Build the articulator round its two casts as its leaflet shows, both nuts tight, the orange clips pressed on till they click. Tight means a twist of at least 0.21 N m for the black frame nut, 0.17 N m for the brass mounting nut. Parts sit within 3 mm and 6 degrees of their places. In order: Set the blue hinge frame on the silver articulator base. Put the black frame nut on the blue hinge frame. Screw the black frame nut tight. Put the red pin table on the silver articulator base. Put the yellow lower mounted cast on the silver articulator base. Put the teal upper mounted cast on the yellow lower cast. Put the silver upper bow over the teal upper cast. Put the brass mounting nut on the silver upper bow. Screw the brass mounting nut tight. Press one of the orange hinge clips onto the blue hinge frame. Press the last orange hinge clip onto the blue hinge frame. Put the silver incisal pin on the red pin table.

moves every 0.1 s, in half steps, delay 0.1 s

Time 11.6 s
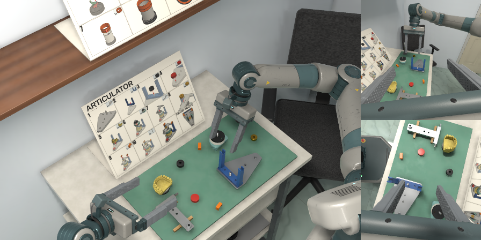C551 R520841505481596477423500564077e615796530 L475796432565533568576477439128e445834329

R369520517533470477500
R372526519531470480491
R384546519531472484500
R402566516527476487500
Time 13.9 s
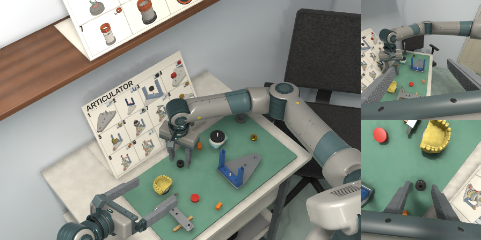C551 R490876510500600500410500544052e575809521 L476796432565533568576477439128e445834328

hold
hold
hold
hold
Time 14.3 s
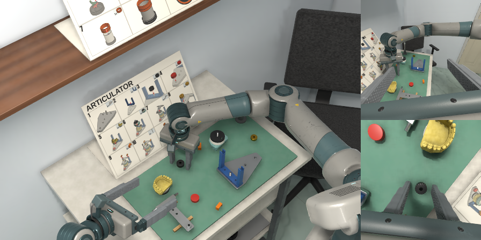C551 R490879510500600500410500544052e575809521 L476796432565533568576477439128e445834328

R499498498500500500462
hold
hold
hold
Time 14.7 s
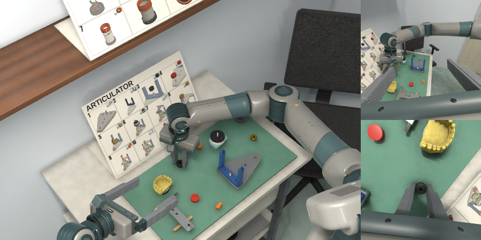C551 R490879510500600500410500544027e575809521 L476796432565533568576477439128e445834328

R504488499
R504470499
R520456490500496500500
R546450473500488500500
R577456457500478500500
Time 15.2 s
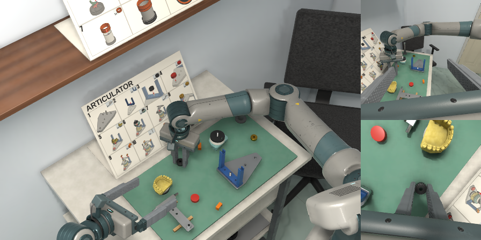C551 R491874509500600500410500543027e577807523 L475796432565533568576477439128e445834328

R599464447500472500500
R613472440499468498500e579484524
R621476438499464496500
R618476443499460496500
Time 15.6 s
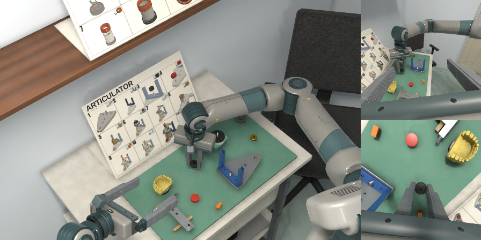C551 R507868501499600501404499528027e591804527 L476796432565533568576477439128e445834328

R613476453497456497500
R597476470497454499500
R580476488497452499500
R562480504499454498500
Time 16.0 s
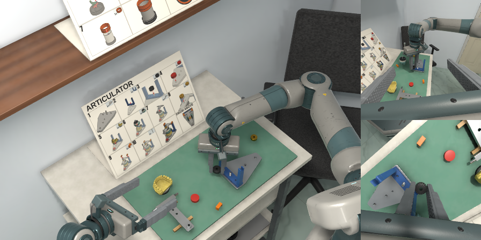C551 R525864494499600501400499503027e604802529 L476796432565533568576477439128e445834328

R548484512499456498500
R533498513499466498500
R521514508499478498500
R509522503
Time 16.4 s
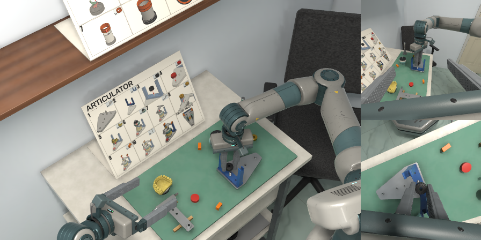C551 R533863496500600500402500479027e611801530 L476796432565533568576477439128e445834328

R504516501
hold
hold
hold
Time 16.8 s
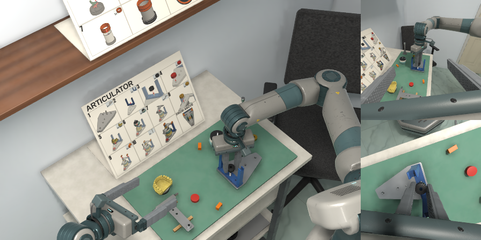C551 R533865496501600500403500476027e611802530 L476796432565533568576477439128e445834328

hold
R501506497
R501514497
R501518497
R501518497501498502500
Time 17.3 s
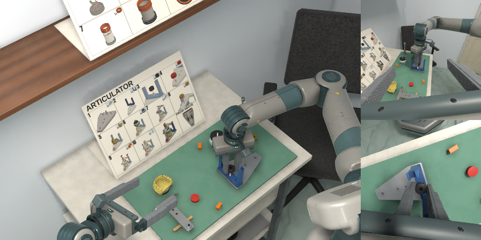C551 R533867496501600500403501476027e611802529 L476796432565533568576477439128e445834328

R501516497
R501512497
hold
R501502497
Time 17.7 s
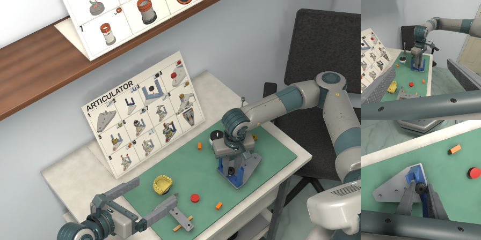C551 R533870496500600500403500475027e612804529 L476796432565533568576477439128e445834328

hold
hold
hold
R500502500
R500506500
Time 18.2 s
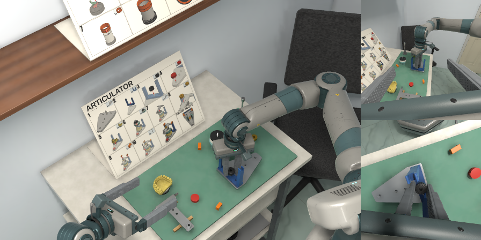C551 R533870496500600500403500475027e612804529 L476796432565533568576477439128e445834328

R502510499
R501510497500508500500
R501506497500542500500
R499502498500582500500e494502500
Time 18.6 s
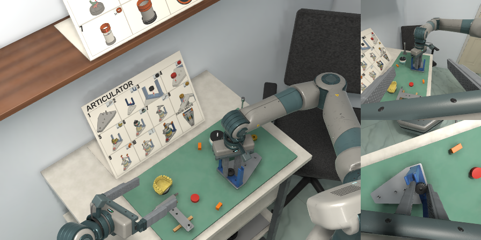C551 R533872496500600500402500482027e612805529 L476796432565533568576477439128e445834328

R499500498500612500500
R499500498500626500500
R500500500500628500500
R500500500500628500500
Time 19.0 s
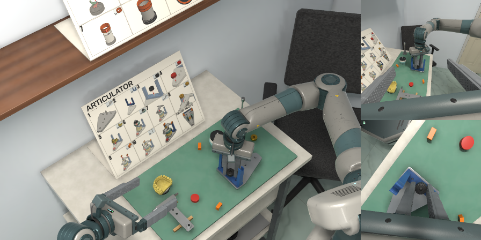C551 R534872496500600500412500548027e612806529 L476796432565533568576477439128e445834329

R500500500500628500500
R500500500500630500500
R500500500502630499500e496506499
R500500500502630499500
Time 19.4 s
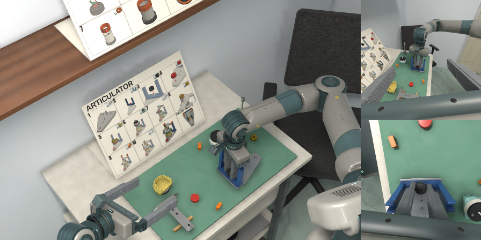C551 R534872496500600500469500595027e612808529 L476796432565533568576477439128e445834328

R500500500502628499500
R500500500501628502500
R501500502501630502500
R501500502501630502500
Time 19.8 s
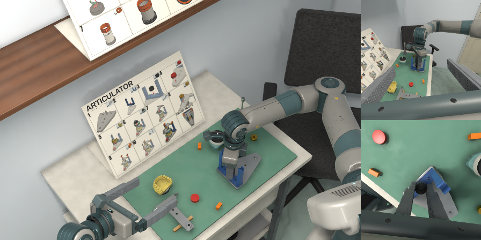C551 R534872496500600500542500591027e612809528 L476796432565533568576477439128e445834328

R501500502502630499500e497510499
R501500502502628499500
R503500501502628499500
R503500501502630499500
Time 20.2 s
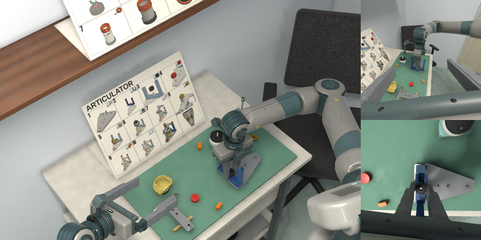C551 R533872496500600500593500537027e612811528 L476796432565533568576477439128e445834328

R503500501502630499500
R503500501502630499500e497508499
R502500499502628499500
R502500499502622499500
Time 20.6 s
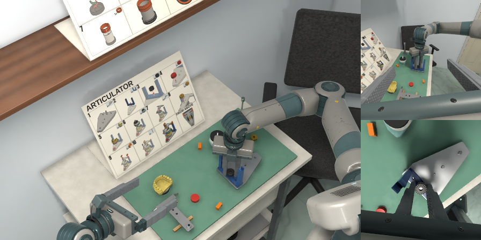C551 R533872496500600500593500463027e612812528 L476796432565533568576477439128e445834328

R502500499502586499500
R502500499500546500500
R502500499500516500500
hold
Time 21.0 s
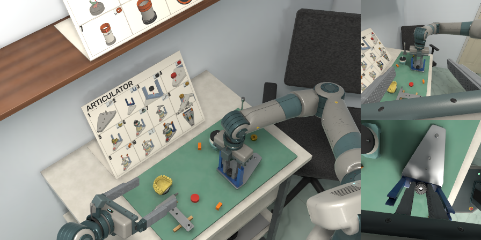C551 R533872496500600500572500431027e612814527 L476796432565533568576477439128e445834328

hold
hold
R502500499500500500515
R502500499500500500508
hold
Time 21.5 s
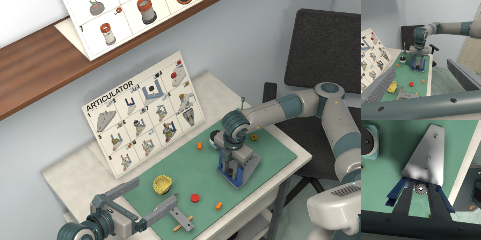C551 R534872496500600500572500431038e612814527 L476796432565533568576477439128e445834328

R502498499
R501496497500476500500
R501496497500434500500
R501498497500396500500
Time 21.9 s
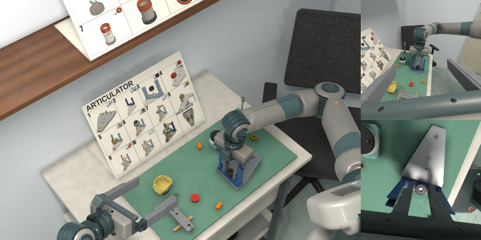C551 R534872496500600500580500440035e612813527 L476796432565533568576477439128e445834328

R502498499502374499500e495486504
R502498499500368500500
R499496498500366500500
R501498497500366500500
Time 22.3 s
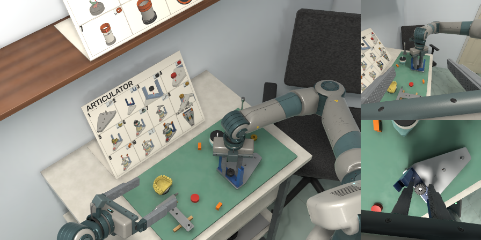C551 R534872496500600500599500511035e612811528 L476796432565533568576477439128e445834328

R501498497500366500500
R501498497500366500500
R501498497500366500500e494486502
R499498498500366500500
